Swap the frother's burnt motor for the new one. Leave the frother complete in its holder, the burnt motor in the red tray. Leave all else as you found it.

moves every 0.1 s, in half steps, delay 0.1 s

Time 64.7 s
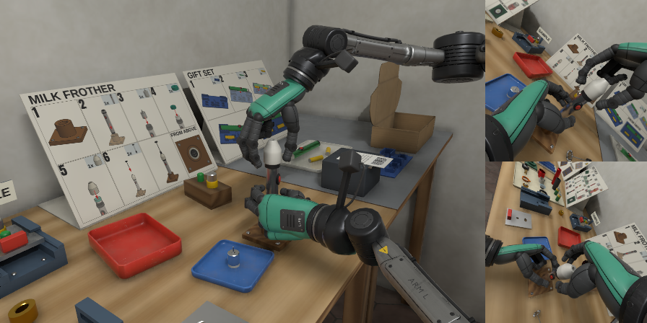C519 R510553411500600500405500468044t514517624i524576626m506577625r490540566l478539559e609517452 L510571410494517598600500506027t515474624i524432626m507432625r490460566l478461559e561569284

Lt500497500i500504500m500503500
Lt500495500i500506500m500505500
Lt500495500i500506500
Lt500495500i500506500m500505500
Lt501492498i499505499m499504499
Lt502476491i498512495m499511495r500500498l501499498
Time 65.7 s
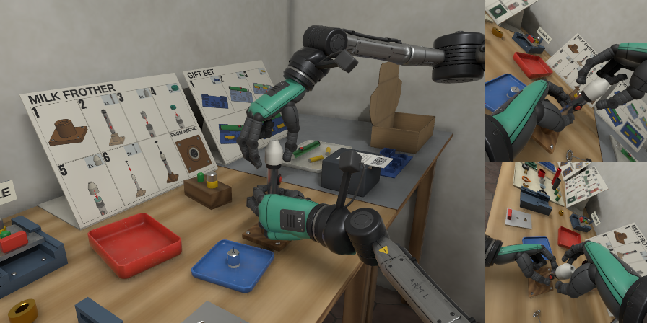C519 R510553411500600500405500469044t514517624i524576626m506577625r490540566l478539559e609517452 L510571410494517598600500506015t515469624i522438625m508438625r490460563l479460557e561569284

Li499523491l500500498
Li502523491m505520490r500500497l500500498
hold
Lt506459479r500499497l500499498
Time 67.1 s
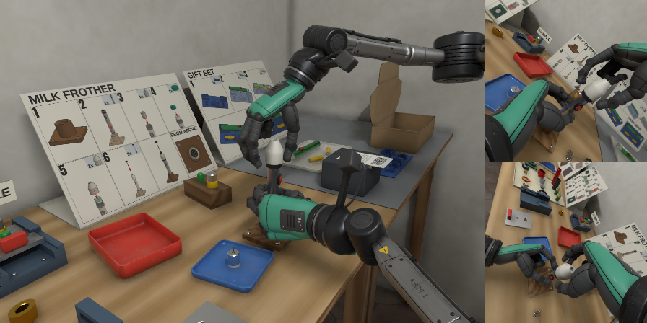C519 R510553411500600500405500469044t514517624i524576626m506577625r490540566l478539559e609517452 L510571410494517598600500506015t516469624i525439625m507438625r490457556l478458551e561569284

R505504498499500506500t500502500i500497500m500498500r500500501l501500500
R505504498499500506500t500506499i500496499m500497499r500500499
R504502500497500505500t501513498i499493499m500493499r500500498l500500498
R503502499500500504500t500499500i500501500m500499500r499500500l500500501
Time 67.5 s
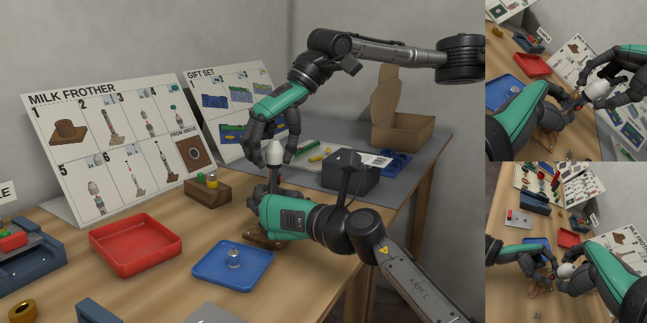C519 R510554410497600499405497469037t515521624i524572625m506574625r490540566l479539559e611518453 L510571410494517598600500506015t516469624i525439625m507438625r490457555l478458551e561569284

R503500499t500496501m500501501r500500501l500500501
R501500498499500502500t499492501
Rt500496500
Rt500499500
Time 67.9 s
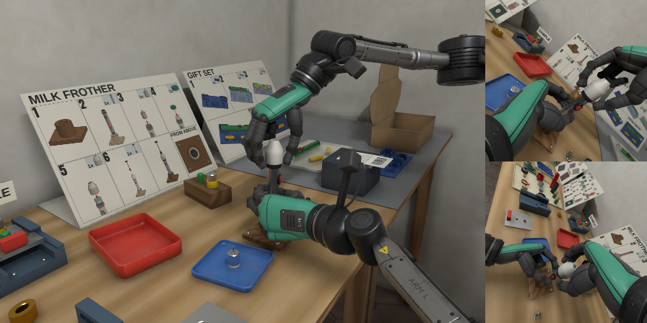C519 R511554410494600499405494468037t515521624i524573625m506573625r490540566l479539560e613518453 L510571410495517598600500506015t516468624i525439625m507438625r490457555l478458551e561569284

hold
Rt500505500i500495500m500495500
hold
Rt500505500i500495500m500495500
Rt500504500i500495500m500495500
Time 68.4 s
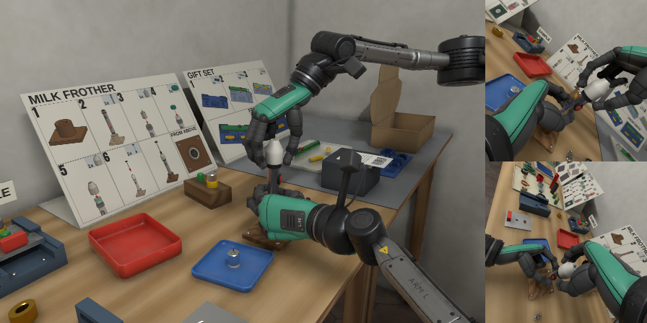C519 R511554410494600498405494469032t515523624i524570625m506570625r490540566l479539560e613519453 L510571410494517598600500506015t516468624i525439625m507438625r490457555l478458551e561569284

Rt500504500i500495500m500495500
Rt500499500i500495500m500499500
Rt500501500i500499500m500498499
Rt502518495i499493497m500491496r500500498l500500499
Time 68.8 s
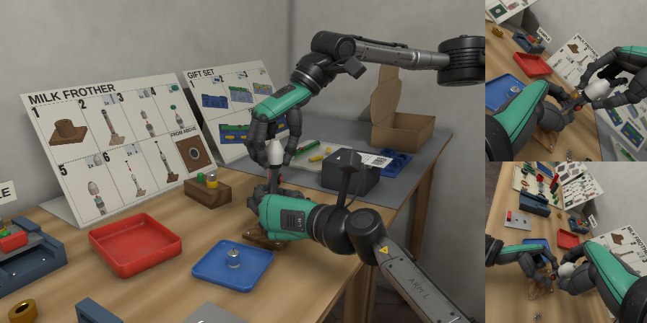C519 R511554410494600498405494469027t515523625i524565626m506567626r490540566l479539560e613519453 L510571410495517598600500506015t516469624i525439625m507438625r490457555l478458551e561569284

Rt503534488i498486495m499484493r500500497l500500497
Rt504539484i497482494m499482492l501500497
Ri497483494m499482492r500500497
Rt504537484i497481493m499480491r500500497l501501498
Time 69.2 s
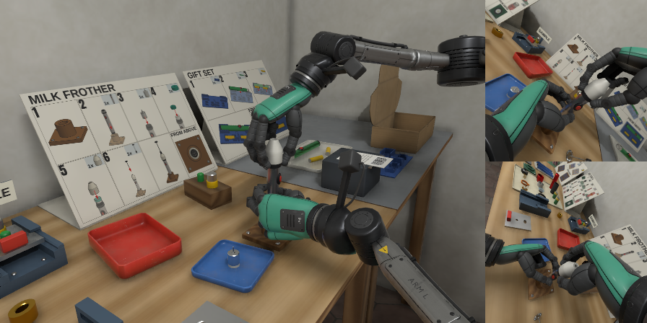C519 R511555410495600498405494469022t515528624i524564625m506566625r490540563l479539557e613519453 L510571410494517598600500506015t516468624i525439625m507438625r490457555l478458551e561569284

Rt504536484i497480493m499479491l500500498
Rr500500497l500500498 Li495523490m498520490
Rt504536483i496480492m501479490r500500497l500500498
Rt504538482l500501498
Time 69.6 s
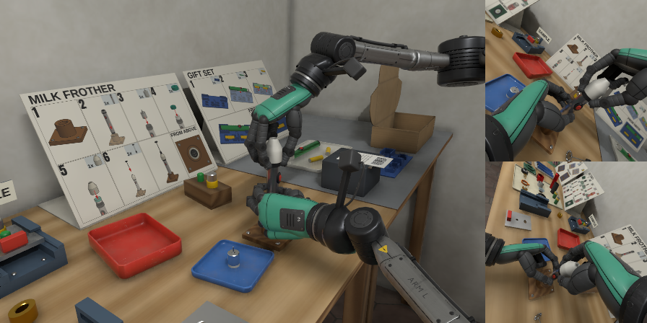C519 R511555410495600498405494469018t515530624i524562625m504563625r490540560l479540555e613519453 L510571410494517598600500506015t516468624i525439625m507438625r490457555l478458551e561569284

Rt504539481r500501497l500501498
Ri498480491l500501498
Rt504540480i498479491m500479489
Rr499501499l500501499
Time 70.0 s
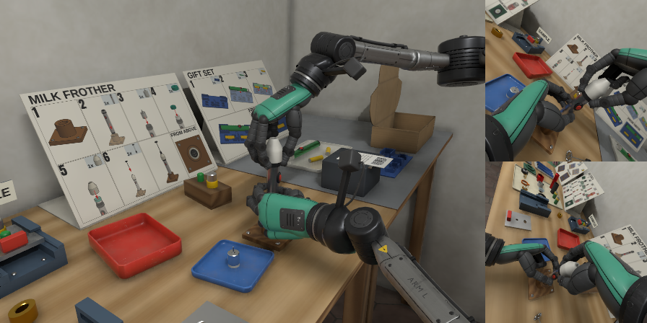C519 R511555410494600498405494469018t515529624i525561625m505564625r490541557l478541552e613519453 L510571410495517598600500506015t516469624i525439625m507438625r490457555l478458551e561569284

hold
Ri494481492r499502499
hold
hold
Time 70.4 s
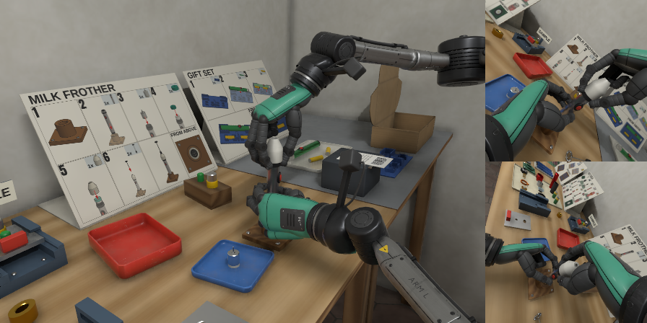C519 R511555410494600498405494469018t516529624i526561625m509564625r490542556l478542551e613519453 L510571410494517598600500506015t517469624i525439625m507438625r490457555l478458551e561569284

hold
hold
Rt504534485i497484494m496481491l500500499
R502496501t503529488i497487495m496483493
R502494501
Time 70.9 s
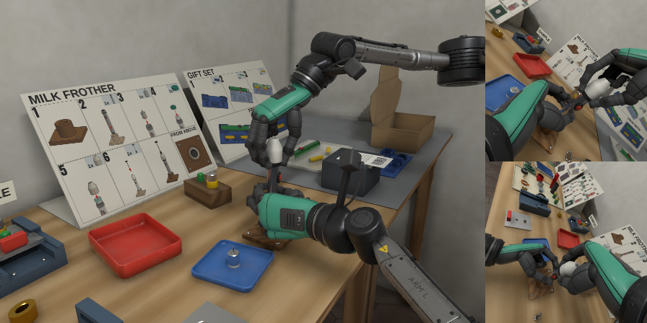C519 R511555410494600498405494469019t515529624i524561625m508565625r490543556l478542551e613519453 L510571410494517598600500506015t517469624i525439625m507438625r490457555l478458551e561569284

hold
R500494500
R500494500
Rt503530488i498484494m500482492
hold
Rt503532487i497483494
